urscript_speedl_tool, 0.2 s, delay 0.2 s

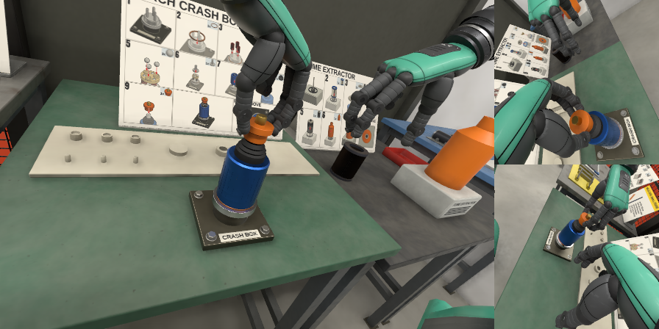R 238 87 326, 0 100 0, -99 0 -15, 85, tips 15 -4 125, 24 97 126, 6 97 125, -10 41 66, -21 39 59. L 46 103 275, 1 100 1, -80 1 -60, 30, tips 15 -22 124, 23 -67 125, 6 -67 125, -10 -42 56, -22 -42 51. Base. Head -42 14. Camera 270, 14 51 85, 96 -27 0

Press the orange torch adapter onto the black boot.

speedl(in_tool([0.000, 0.000, 0.000, 0.00, 0.00, 0.00]), a=5) # right
rq_move(28) # right
set_thumb([0.000, 0.000, 0.000]) # right
set_index([0.000, 0.000, 0.000]) # right
set_middle([0.000, 0.000, 0.000]) # right
set_ring([0.000, 0.000, 0.000]) # right
set_little([0.000, 0.000, 0.000]) # right
speedl(in_tool([0.000, -0.002, -0.025, 0.00, 0.00, 0.00]), a=5) # left
rq_move(215) # left
set_thumb([0.000, 0.000, 0.000]) # left
set_index([0.000, 0.000, 0.000]) # left
set_middle([0.000, 0.000, 0.000]) # left
set_ring([0.000, 0.000, 0.000]) # left
set_little([0.000, 0.000, 0.000]) # left
set_base([0.000, 0.000, 0.00])
set_head([0.00, 0.00])
